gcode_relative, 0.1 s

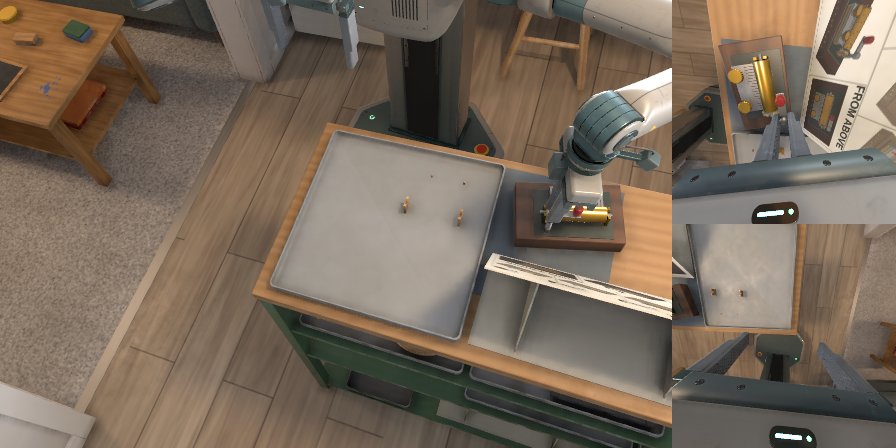R 442 11 1185, 0 0 -100, 0 -100 0, 128. L 484 478 976, 4 -10 -99, 95 32 0, 15. Camera 1069 470 1955, -37 -31 -87, -43 89 -14

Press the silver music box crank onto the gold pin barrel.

T2 G91 G1 X-0.3 Y0.0 Z-0.2 A0.0 B0.0 C0.0 S0.0
